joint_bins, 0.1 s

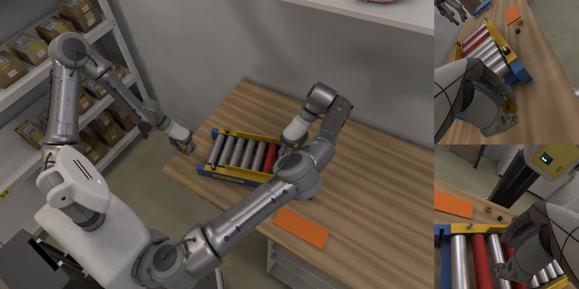R joints 94 44 -111 41 -38 110 29, 665 -264 157, 0 0 -100, -94 34 0, 36, tips 14 24 134, 25 77 135, 7 76 135, -11 43 71. L joints 129 51 -148 136 130 10 -26, 485 140 75, 0 0 -100, -31 95 0, 18, tips 16 -33 133, 27 -66 136, 7 -67 135, -11 -46 60. Torso joints 630. Base. Camera 59 -505 1103, 41 43 -80, 59 -80 -12

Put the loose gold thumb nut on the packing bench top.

128 128 128 128 128 128 128 89 128 128 128 128 128 128 128 128 128 128 128 128 122 123 127 126 128 133 126 7 128 128 128 128 128 128 128 128 128 128 128 128 128 128 128 128
